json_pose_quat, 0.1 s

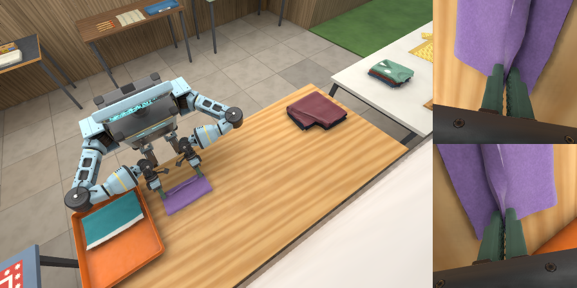R 446 -116 829, 60 0 -80, 80 0 60, 4. L 446 117 830, 60 0 -80, -80 0 -60, 6. Base. Camera 969 7 1874, -52 24 -82, 52 85 -8
{"right": {"position": [0.446, -0.116, 0.829], "rotation": [0.223, 0.672, 0.671, 0.221], "gripper": 0.004}, "left": {"position": [0.446, 0.117, 0.830], "rotation": [0.222, -0.672, 0.671, -0.222], "gripper": 0.006}, "base": [0.000, 0.000, 0.000]}

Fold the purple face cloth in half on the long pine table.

{"right": {"position": [0.441, -0.116, 0.828], "rotation": [0.231, 0.669, 0.668, 0.230], "gripper": 0.000}, "left": {"position": [0.442, 0.117, 0.828], "rotation": [0.231, -0.668, 0.668, -0.232], "gripper": 0.007}}
